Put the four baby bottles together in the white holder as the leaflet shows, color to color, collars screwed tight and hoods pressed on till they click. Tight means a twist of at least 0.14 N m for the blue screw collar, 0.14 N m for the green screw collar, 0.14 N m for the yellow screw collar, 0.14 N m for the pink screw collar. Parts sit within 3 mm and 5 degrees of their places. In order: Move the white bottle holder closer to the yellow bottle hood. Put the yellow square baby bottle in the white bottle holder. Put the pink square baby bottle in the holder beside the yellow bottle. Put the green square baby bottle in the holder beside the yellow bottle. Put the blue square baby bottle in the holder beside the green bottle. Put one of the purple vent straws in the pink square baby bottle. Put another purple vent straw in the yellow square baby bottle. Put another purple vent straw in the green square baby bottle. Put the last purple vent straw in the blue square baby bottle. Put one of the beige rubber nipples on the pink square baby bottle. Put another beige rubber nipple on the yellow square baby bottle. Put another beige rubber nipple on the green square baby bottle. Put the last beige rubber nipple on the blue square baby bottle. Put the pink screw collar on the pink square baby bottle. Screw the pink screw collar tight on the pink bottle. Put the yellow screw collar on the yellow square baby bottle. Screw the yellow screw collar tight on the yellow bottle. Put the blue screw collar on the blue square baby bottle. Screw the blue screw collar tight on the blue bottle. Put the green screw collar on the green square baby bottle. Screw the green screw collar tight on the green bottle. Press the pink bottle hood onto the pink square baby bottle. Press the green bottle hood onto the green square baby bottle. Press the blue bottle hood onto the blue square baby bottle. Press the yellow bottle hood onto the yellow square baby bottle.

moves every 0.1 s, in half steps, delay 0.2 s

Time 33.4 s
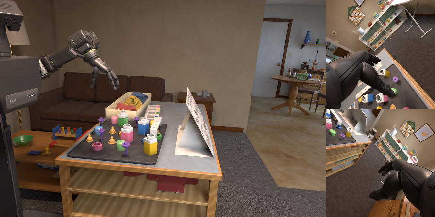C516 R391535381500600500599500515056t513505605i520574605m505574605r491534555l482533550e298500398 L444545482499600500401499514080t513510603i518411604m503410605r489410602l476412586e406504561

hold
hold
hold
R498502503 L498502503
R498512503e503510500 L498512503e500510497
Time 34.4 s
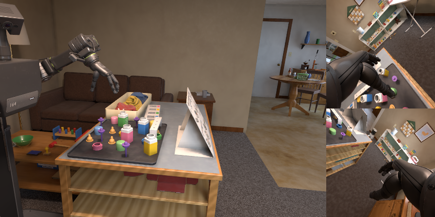C516 R391540382500600499599500515056t513505605i520574605m505574605r491534555l482533550e298503398 L444550483499600500401499514080t513510603i518411604m503410605r489410602l476412586e406507562

R498532503e504534501 L498532503e498534499
hold
R498504503
hold
hold
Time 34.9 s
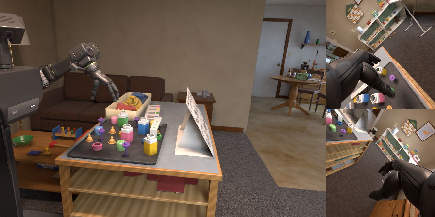C516 R391548382500600499599500515056t513505605i520574605m505574605r491534555l482533550e298512398 L444557483499600500401499514080t513510603i518411604m503410605r489410602l476412586e406516562

L502484501e489482494
L509470502500502500500e482470491
L537476498500512500500e484474488
L568498497500522500500e498498486
L595530495498530499500e518532483
L611558497498534499500
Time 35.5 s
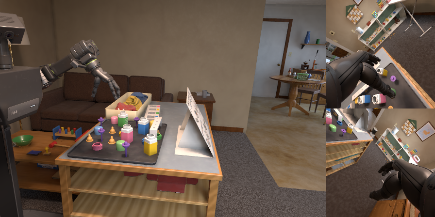C516 R391548382500600499599500515056t513505605i520574605m505574605r491534555l482533550e298512398 L447554482499600500402499517080t513510603i518411604m503410605r489410602l476412586e404513560

L614578507498538499500
L611586520498538499500
L602590538498540499500
L597590554498538496500
L587590570498538496500
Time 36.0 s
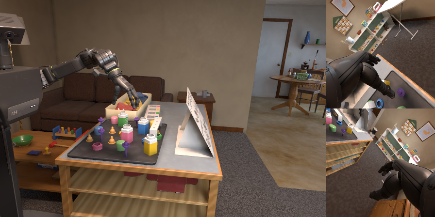C516 R391548382500600499599500515056t513505605i520574605m505574605r491534555l482533550e298513398 L467564482498600500408498539080t513510603i518411604m503410605r489410602l476412586e410525558

L579590581500538497500
L570588589498536499500
L560586589498534499500
L547580577498528499500
L534572561500522497500
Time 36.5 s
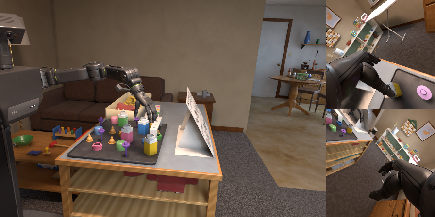C516 R391548382500600499599500515056t513505605i520574605m505574605r491534555l482533550e298513398 L486582495498600500422499563080t513510603i518411604m503410605r489410602l476412586e415542563

L519556540
L510540523
L503526510
L499514504500500500500
hold
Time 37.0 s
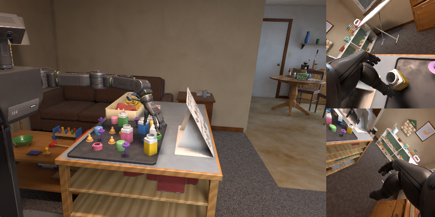C516 R391548382500600499599500515056t513505605i520574605m505574605r491534555l482533550e298513398 L493596506499600500432500574080t513510603i518411604m503410605r489410602l476412586e416553565

hold
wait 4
L495502504
hold
hold
hold
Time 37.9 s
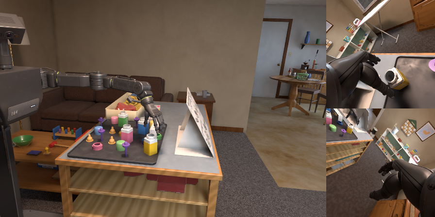C516 R391548382500600499599500515056t513505605i520574605m505574605r491534555l482533550e298513398 L493597507499600500432499574080t513510603i518411604m503410605r489410602l476412586e416554565

L498500503
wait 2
Lr500501500
Li501500500m501500500r500517501l501507503
Li502500500r501544490l503531505
Lm502500500r502552464l506551488
Lr502535457l505544464
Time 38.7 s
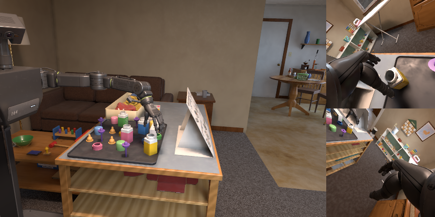C516 R391548382500600499599500515056t513505605i520574605m505574605r491534555l482533550e298513398 L493597507499600500432499574080t513510603i518411604m504410605r489415603l477414587e416554565

Ll504521461
Ll500502478
Ll500499493
L496504502t500498501i500505501m500503500r500499496l500500498
L497516500500502500500t500492501i500508501m500508500
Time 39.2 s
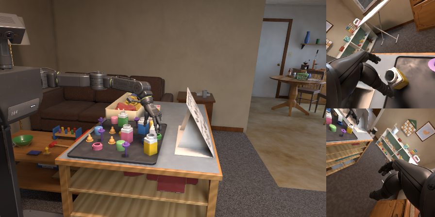C516 R391548382500600499599500515056t513505605i520574605m505574605r491534555l482533550e298513398 L493597507499600500432499574080t513511603i520411604m505410605r492467559l482467552e416554565

L499530502500504500500t500490501m500505500
L499544502t500493500i500505500m500505500r500500499
L499550502t500498500i500501500m500501500e503518487
L499554502t500491501i500505500m500506500r500500499l500500499
L499550502t499500500i500501500m500503500r500501500
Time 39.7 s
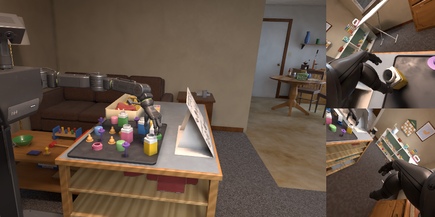C516 R391548382500600499599500515056t513505605i520574605m505574605r491534555l482533550e298513398 L493601507499600500433499575070t513501604i520420605m505417605r492466556l482467550e416556564

L497542500t500501500r500501500
L496532502t500500499i500502500m500502500r500500501
L498520503t500492500i500509500m500508500r500499500l500500501
L498510503t500488500i500512500m500512500
Lt500489500i500511500m500512500
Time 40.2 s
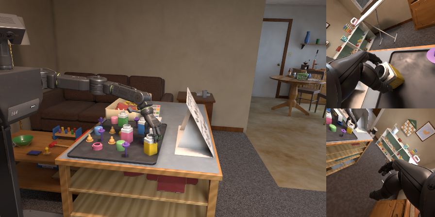C516 R391548382500600499599500515056t513505605i520574605m505574605r491534555l482533550e298513398 L493611507499600500434499575064t513499605i520422605m505421605r492467556l482467550e416560563

Lt500497500i500501500m500501500l501500500
Lt501490499i500503500m500501499r500500498l501500498
Lt501481497i499507499m500505498
Lt501480497i499509499m500508498r500500497l501500498
Lt502479496i499513498m500511498l501500498
L498492503t502479496m499512498r500500498
L498472503r500500498l500500498
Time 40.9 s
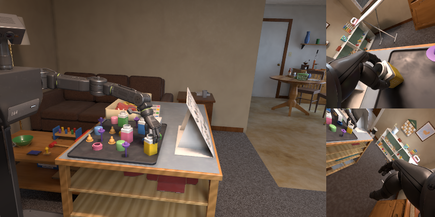C516 R391548382500600499599500515056t513505605i520574605m505574605r491534555l482533550e298513398 L493612507499600500434499575045t512489604i519431605m506431605r492466553l483467548e416561563

L497444513m500510498r500500498l500500498
L494418528
L488404554500496500500m500510498r500500498l500500498
L485400582500488500500e490438585
L482412605500478500500e483440601
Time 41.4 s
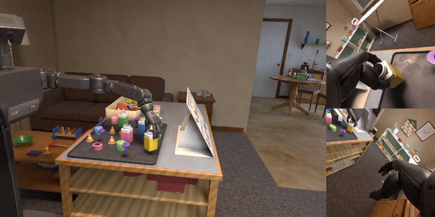C516 R391548382500600500599500515056t513505605i520574605m505574605r491534555l482533550e298513398 L493605508499600500434499575044t513489604i520432605m506432605r492466550l483467546e416557566

L480430624500472500500r500499498l500499499e474448609
L479448633499468502500e463458610
L479462638499468502500
L477470641500470503500
L477474644502470501500t501478496r499499499l500499500
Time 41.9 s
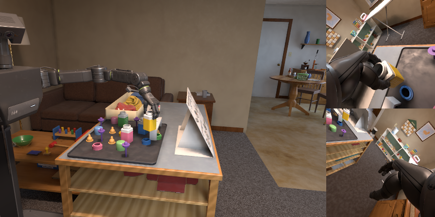C516 R391548382500600500599500515056t513505605i520574605m505574605r491534555l482533550e298513398 L490587528500600500423500564044t513489604i520432605m505432605r492465548l482466544e411546587

L478476647502470501500
L478478647500470500500
L478478647500470500500e447494573
L478478647499470502500e444492566
L478478647500470503500e450490555
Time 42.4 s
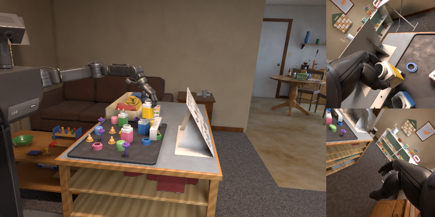C516 R391548382500600500599500515056t513505605i520574605m505574605r491534555l482533550e298513398 L486581558500600500411500546044t513489605i520432605m505432605r491464547l482465543e401544607

L479478645502470501500
L479480643502470501500
L479482643500470500500
L478488640500470500500
L478500637500468500500
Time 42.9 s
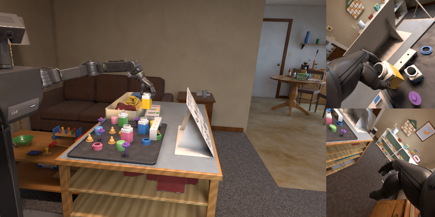C516 R391548382500600499599500515056t513505605i520574605m505574605r491534555l482533550e298513398 L482576591499600500403499524044t512489605i520432605m505432605r491464547l482465543e388544621

L480518618502472501500
L485540592
L490548558
L494546531
L496532512501498498500
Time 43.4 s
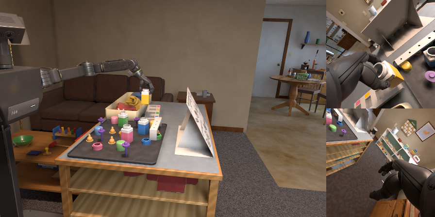C516 R391548382500600499599500515056t513505605i520574605m505574605r491534555l482533550e298513398 L478578614499600499400499506044t512489605i520432605m505432605r491464547l482465543e382546626

L498520503
hold
L497504500
hold
hold
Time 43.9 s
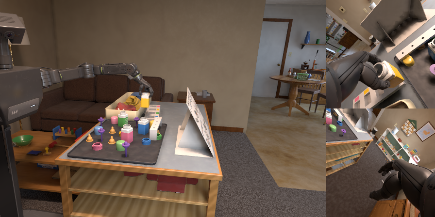C516 R391548382500600499599500515056t513505605i520574605m505574605r491534555l482533550e298513398 L478584618499600500400499505044t512489605i520432605m505432605r491464547l482465543e380548627

hold
hold
L498500499
hold
L500500497e502490497
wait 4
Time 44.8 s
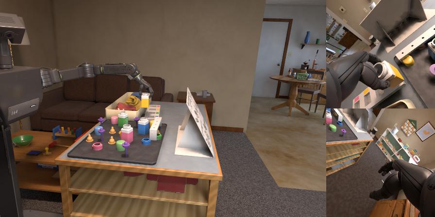C516 R391548382500600499599500515056t513505605i520574605m505574605r491534555l482533550e298513398 L478584618499600500400499505044t512489605i520432605m505432605r491464547l482465543e380547627

L497502500
B500503500
B502513501
B503526502
B505539504
